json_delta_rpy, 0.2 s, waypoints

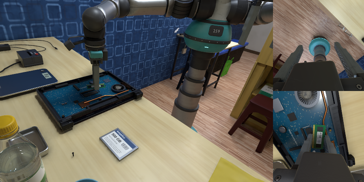R 372 -499 74, 0 0 -100, 93 37 0, 29. L 435 -22 303, 0 0 -100, 0 -100 0, 80. Camera 923 -352 398, -85 1 -52, -5 99 10

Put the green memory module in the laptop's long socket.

{"right": {"position": {"x": -6.1, "y": -11.5, "z": -6.0}, "rotation": {"roll": 0.0, "pitch": 0.0, "yaw": 16.0}, "grip": 0.00}, "left": {"position": {"x": -0.2, "y": 0.0, "z": 0.0}}}
